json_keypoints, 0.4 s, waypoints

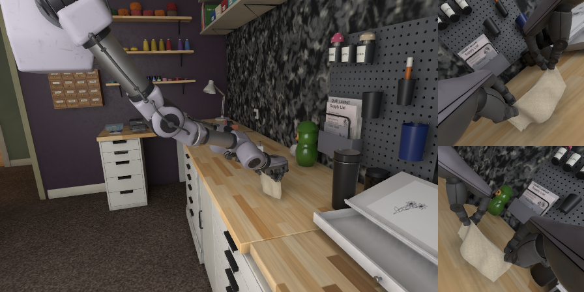R 664 -54 100, 40 14 -91, 86 29 42, 0, tips 14 40 125, 21 52 126, 5 51 125, -12 41 59, -27 39 53. L 670 69 84, 40 -14 -91, -85 31 -42, 0, tips 15 -39 125, 21 -53 126, 5 -50 125, -12 -41 59, -27 -39 53. Base. Camera 76 -855 495, 38 89 -26, 91 -40 -4
{"right": {"points": [616.8, -70.6, 208.5, 655.8, -56.6, 95.4, 673.0, -50.9, 103.8], "thumb": [14.2, 40.0, 125.0], "index": [20.9, 52.5, 126.0], "middle": [5.0, 51.4, 125.2], "ring": [-11.6, 41.3, 59.1], "little": [-27.5, 39.2, 53.3]}, "left": {"points": [622.6, 85.6, 192.7, 661.7, 71.6, 79.6, 678.7, 65.4, 88.1], "thumb": [15.0, -39.2, 125.0], "index": [20.9, -52.7, 126.1], "middle": [5.0, -50.4, 125.2], "ring": [-11.6, -41.4, 59.2], "little": [-27.4, -38.7, 53.3]}, "base": [0.0, 0.0, 0.000]}

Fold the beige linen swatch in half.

{"right": {"points": [593.3, -71.2, 196.7, 649.6, -57.6, 91.1, 665.2, -51.8, 102.1], "thumb": [15.2, 49.0, 122.2], "index": [20.8, 47.0, 124.4], "middle": [5.0, 49.2, 124.4], "ring": [-11.5, 41.3, 59.0], "little": [-27.2, 38.9, 53.6]}, "left": {"points": [600.6, 87.5, 181.1, 657.3, 72.7, 75.9, 672.7, 66.4, 87.0], "thumb": [15.6, -47.4, 122.0], "index": [20.8, -46.7, 124.6], "middle": [5.0, -48.0, 123.8], "ring": [-11.5, -41.4, 59.1], "little": [-27.4, -38.8, 53.2]}}
